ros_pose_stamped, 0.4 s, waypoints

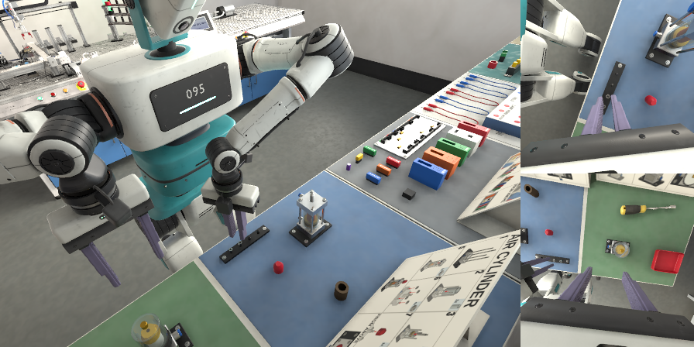R 305 -288 234, 0 0 -100, -8 -100 0, 71. L 275 -42 65, 0 1 -100, 90 43 0, 19. Base. Camera 696 -318 684, -57 51 -65, 71 70 -7
right_pose: {position: {x: 0.3046, y: -0.2879, z: 0.2335}, orientation: {x: 0.999, y: -0.042, z: 0.000, w: 0.000}}
right_gripper: {position: 0.0715}
left_pose: {position: {x: 0.2754, y: -0.0419, z: 0.0648}, orientation: {x: -0.535, y: -0.845, z: -0.002, w: 0.002}}
left_gripper: {position: 0.0189}
base: {forward: 0.0000, left: 0.0000, turn_left: 0.000}

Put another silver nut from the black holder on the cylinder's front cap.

right_pose: {position: {x: 0.3042, y: -0.2882, z: 0.2335}, orientation: {x: 0.999, y: -0.041, z: -0.001, w: 0.000}}
left_pose: {position: {x: 0.2771, y: -0.0418, z: 0.0306}, orientation: {x: -0.536, y: -0.844, z: -0.001, w: -0.001}}
base: {forward: -0.0001, left: 0.0000, turn_left: 0.000}
